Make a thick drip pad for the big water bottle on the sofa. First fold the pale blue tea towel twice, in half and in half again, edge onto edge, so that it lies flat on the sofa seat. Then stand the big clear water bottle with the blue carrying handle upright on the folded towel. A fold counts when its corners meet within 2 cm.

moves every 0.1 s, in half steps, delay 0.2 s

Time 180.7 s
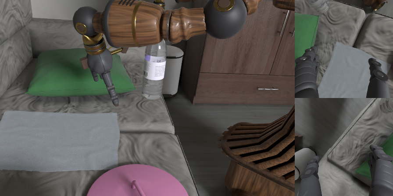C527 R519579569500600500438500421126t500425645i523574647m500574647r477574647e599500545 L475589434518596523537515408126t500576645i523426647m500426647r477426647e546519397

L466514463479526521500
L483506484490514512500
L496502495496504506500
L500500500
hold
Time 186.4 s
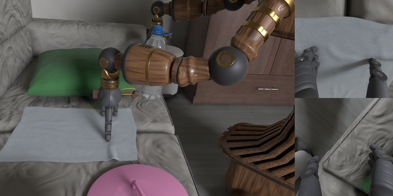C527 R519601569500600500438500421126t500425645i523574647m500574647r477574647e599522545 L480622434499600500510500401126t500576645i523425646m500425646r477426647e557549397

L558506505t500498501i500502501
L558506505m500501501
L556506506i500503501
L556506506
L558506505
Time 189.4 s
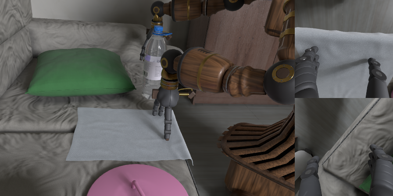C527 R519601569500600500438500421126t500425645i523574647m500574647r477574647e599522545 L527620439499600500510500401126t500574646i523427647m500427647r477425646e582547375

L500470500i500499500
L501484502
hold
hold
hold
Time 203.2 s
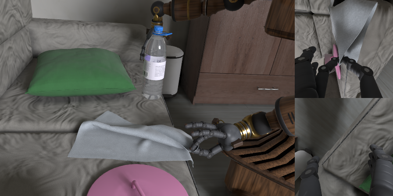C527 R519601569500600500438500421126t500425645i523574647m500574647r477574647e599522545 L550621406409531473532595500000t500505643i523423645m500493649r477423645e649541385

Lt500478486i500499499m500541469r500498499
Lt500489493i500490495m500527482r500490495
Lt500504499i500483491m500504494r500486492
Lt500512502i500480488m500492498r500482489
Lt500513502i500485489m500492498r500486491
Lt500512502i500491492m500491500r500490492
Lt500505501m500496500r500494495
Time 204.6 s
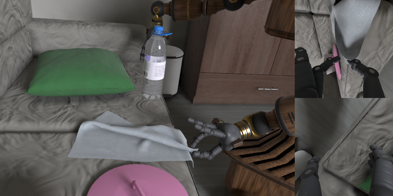C527 R519601569500600500438500421126t500425645i523574647m500574647r477574647e599522545 L550621406409531473533595500017t500518645i523404634m500483646r477401632e649541385

L504500500
L510502502
L516502506t500503500
L521502506
L525502506
L529502508
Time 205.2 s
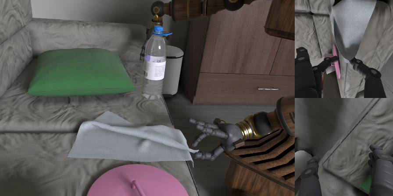C527 R519601569500600500438500421126t500425645i523574647m500574647r477574647e599522545 L552621407409531473533595500028t500523645i523405635m500478646r477400632e651540386

L529500508
L526498507
L521498506
L512500503
hold
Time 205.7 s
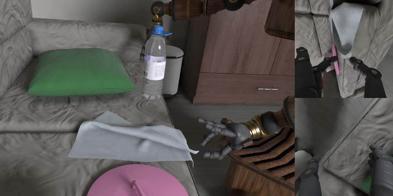C527 R519601569500600500438500421126t500425645i523574647m500574647r477574647e599522545 L559622409409531473533595500029t500524645i523405635m500478646r477400632e657539390

hold
L500484496502494499500
L498464492504486503500
L490440489507476505500
L480422490512464507500
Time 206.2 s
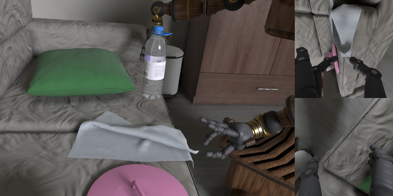C527 R519601569500600500438500421126t500425645i523574647m500574647r477574647e599522545 L561620409410532472533594501029t500524645i523405635m500478646r477400632e658537391

L463416498524456508500
L447424510536452509500
L433448531546454508500
L423474547551460509500
L416494556549468505500
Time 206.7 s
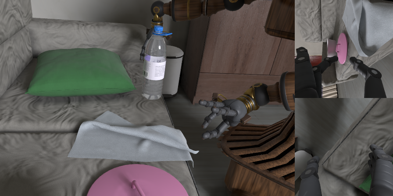C527 R519601569500600500438500421126t500425645i523574647m500574647r477574647e599522545 L553601408421534449522593529029t500524645i523405635m500477646r477400632e658539392

L417510563546476502500
L418520565542482499500
L420524564536484496500
L419524562532486493500
L418524560531488490500
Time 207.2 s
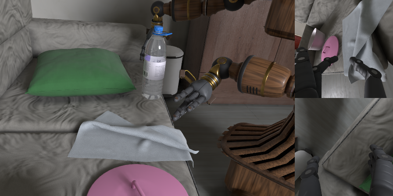C527 R519601569500600500438500421126t500425645i523574647m500574647r477574647e599522545 L532601423435556448504571571029t500524645i523405635m500477646r477400632e634557397

L416524556529488486500
L413522554529488481500
L409514551529486477500
L405506547529484473500
L404502540533480466500
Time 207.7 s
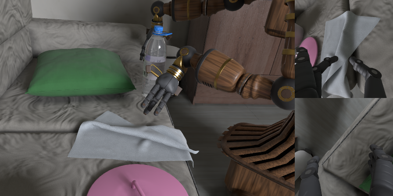C527 R519601569500600500438500421126t500425645i523574647m500574647r477574647e599522545 L509608439448575459500548588029t500524645i523405635m500477646r477401632e602566405

L406498535537478462500
L415496531542476459500
L427496524544474458500
L450496516538478468500
L470496512527486482500
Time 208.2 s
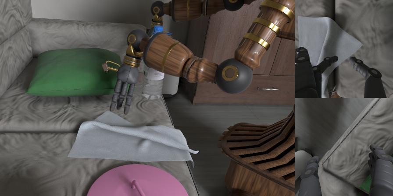C527 R519601569500600500438500421126t500425645i523574647m500574647r477574647e599522545 L484610451483596480492519598029t500524645i523405635m500477646r477401632e563558412

L487498506514492493500
L496498502505498497500
hold
L502500499
hold
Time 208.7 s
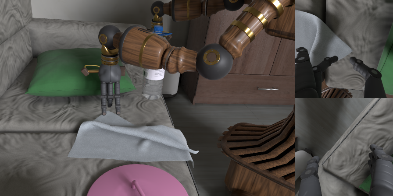C527 R519601569500600500438500421126t500425645i523574647m500574647r477574647e599522545 L476609454501600500481500598029t500524645i523405635m500477646r477401632e551551413

hold
hold
L502502499
hold
hold
hold
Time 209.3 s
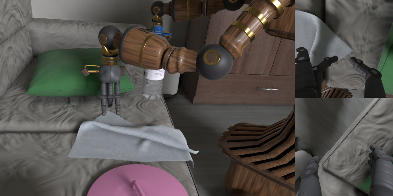C527 R519601569500600500438500421126t500425645i523574647m500574647r477574647e599522545 L476610454501600500482500598029t500524645i523405635m500477646r477401632e551551412

L499508503
L497516504500498500500
L495526504
L495534503
L498536501499498503500
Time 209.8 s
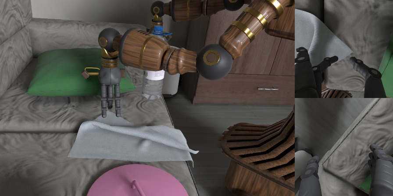C527 R519601569500600500438500421126t500425645i523574647m500574647r477574647e599522545 L476612454501600500481500598029t500524645i523405635m500477646r477401632e551552414

L499530503
L500520500
L500512500500500500500
hold
hold
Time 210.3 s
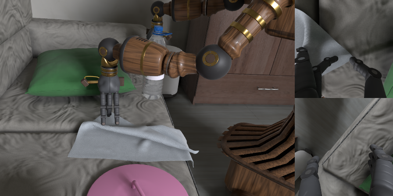C527 R519601569500600500438500421126t500425645i523574647m500574647r477574647e599522545 L475620454500600500480500598029t500524645i523405635m500477646r477401632e552553417

L500498500
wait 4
L500498500
hold
hold
hold
L500500500
L500502500
hold
L500502500
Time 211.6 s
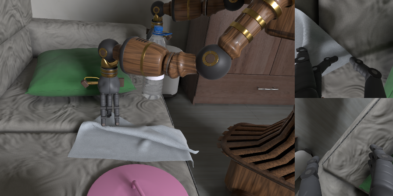C527 R519601569500600500438500421126t500425645i523574647m500574647r477574647e599522545 L475621454500600500480500598029t500524645i523405635m500477646r477401632e552553417

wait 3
Lt500495500i500493494m500504500r500497497
L501502497
L502502495m500504500
L503502492t500495500m500504500
L502502490t500495500m500504500
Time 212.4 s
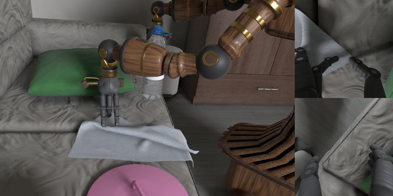C527 R519601569500600500438500421126t500425645i523574647m500574647r477574647e599522545 L475621454500600500480500598024t500522645i523402633m500480646r477401632e552553418

L502502490t500495500m500504500
L502504490t500495500m500504500
L502504490t500495500m500504501
L502504490t500497500m500504501
L502504490t500500499m500505500
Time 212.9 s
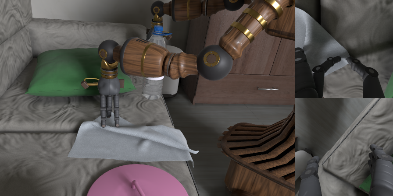C527 R519601569500600500438500421126t500425645i523574647m500574647r477574647e599522545 L475621453500600500480500598014t500517645i523400631m500485646r477401633e552553416

L502504490t500501500m500506500
L504504494m500506500
Lm500505500
Lm500506500
Lm500506500
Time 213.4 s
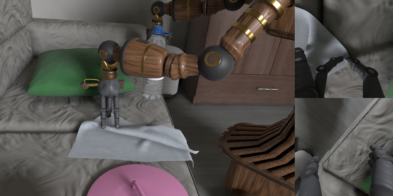C527 R519601569500600500438500421126t500425645i523574647m500574647r477574647e599522545 L476621451500600500480500598007t500517645i523400631m500492647r477401633e553553414

Lt500491497i500499499m500512494r500497497
Lt500479491i500501501m500526483r500500499
Lt500471485i500504504m500535472r500503502
L501500497i500507505r500504503
L503494496499502498500i500507505r500504503
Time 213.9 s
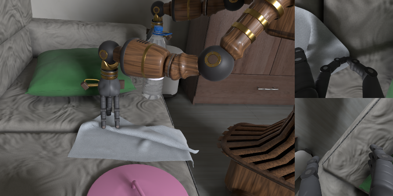C527 R519601569500600500438500421126t500425645i523574647m500574647r477574647e599522545 L476621451500600500480500598000t500513644i523401632m500503644r477403634e553553414

L502486495499506498500i500507505r500502502
L501470488500512500500i500507504r500501501
L501458479500518500500i500507504
L501456466500522500500i500506503
L497458457500526500500i500507503r500501500
